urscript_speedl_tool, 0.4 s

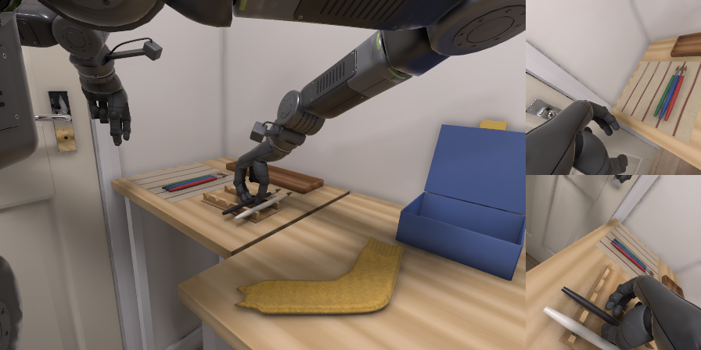R -16 247 609, 0 100 0, -77 0 64, 19, tips 15 30 125, 24 64 125, 6 63 125, -10 41 66, -21 39 59. L -303 119 622, 0 100 0, 27 0 -96, 38, tips 15 -21 124, 24 -73 125, 6 -73 125, -10 -40 66, -21 -39 60. Base. Camera 273, 1 30 95, 100 -3 0

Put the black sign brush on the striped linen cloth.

speedl(in_tool([0.000, 0.000, 0.000, 0.00, 0.00, 0.00]), a=5) # right
rq_move(232) # right
set_thumb([0.000, 0.017, 0.000]) # right
set_index([0.000, -0.010, 0.000]) # right
set_middle([0.000, -0.011, 0.000]) # right
set_ring([0.000, 0.000, 0.000]) # right
set_little([0.000, 0.000, 0.000]) # right
speedl(in_tool([0.000, 0.000, 0.000, 0.00, 0.00, 0.00]), a=5) # left
rq_move(155) # left
set_thumb([0.000, 0.000, 0.000]) # left
set_index([0.000, 0.000, 0.000]) # left
set_middle([0.000, 0.000, 0.000]) # left
set_ring([0.000, 0.000, 0.000]) # left
set_little([0.000, 0.000, 0.000]) # left
set_base([0.000, 0.000, 0.000])
